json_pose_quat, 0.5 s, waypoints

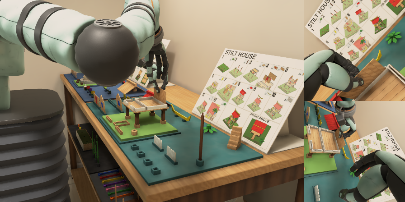R 410 -192 228, 1 1 -100, 80 60 1, 40, tips 13 13 104, 18 66 105, 3 65 106. L 518 5 134, 6 2 -100, -100 2 -6, 0, tips 13 -34 104, 18 -45 105, 4 -45 105. Base. Camera 77 -902 388, 40 87 -28, 91 -41 0
{"right": {"position": [0.410, -0.192, 0.228], "rotation": [0.001, 0.445, 0.896, 0.005], "gripper": 0.040, "thumb": [0.013, 0.013, 0.104], "index": [0.018, 0.066, 0.105], "middle": [0.003, 0.065, 0.106]}, "left": {"position": [0.518, 0.005, 0.134], "rotation": [0.027, -0.700, 0.713, -0.016], "gripper": 0.000, "thumb": [0.013, -0.034, 0.104], "index": [0.018, -0.045, 0.105], "middle": [0.004, -0.045, 0.105]}, "base": [0.000, 0.000, 0.000]}

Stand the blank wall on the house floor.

{"right": {"thumb": [0.013, 0.012, 0.104], "index": [0.018, 0.065, 0.105]}, "left": {"position": [0.518, 0.004, 0.129], "thumb": [0.014, -0.041, 0.101], "index": [0.017, -0.040, 0.103], "middle": [0.004, -0.042, 0.104]}}
